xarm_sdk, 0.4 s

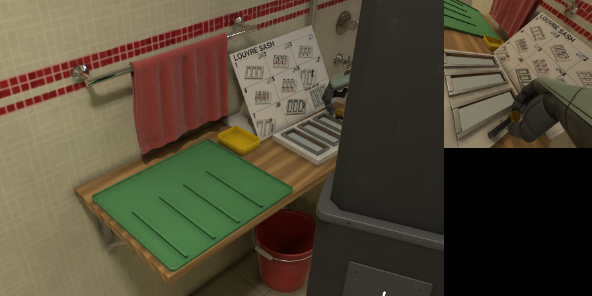R 721 215 52, 1 0 -100, -8 100 0, 31, tips 20 31 149, 30 81 150, 8 81 150, -13 48 79. Base. Camera -752 54 832, 77 32 -55, 38 -93 0
arm.set_servo_cartesian([721.3, 215.3, 52.3, -179.8, 0.4, -175.7])
arm.set_gripper_position(229)
arm.move_thumb(19.7, 31.0, 148.6)
arm.move_index(30.4, 81.4, 150.0)
arm.move_middle(8.5, 80.8, 149.9)
arm.move_ring(-13.3, 48.3, 79.3)
base.move(0.0, 0.0, 0.0)

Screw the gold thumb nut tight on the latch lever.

arm.set_servo_cartesian([721.4, 215.2, 51.9, -179.8, 0.3, -175.8])
arm.set_gripper_position(125)
arm.move_thumb(19.8, 37.9, 148.6)
arm.move_index(30.5, 73.2, 150.1)
arm.move_middle(8.5, 72.7, 150.0)
arm.move_ring(-13.4, 48.8, 79.5)
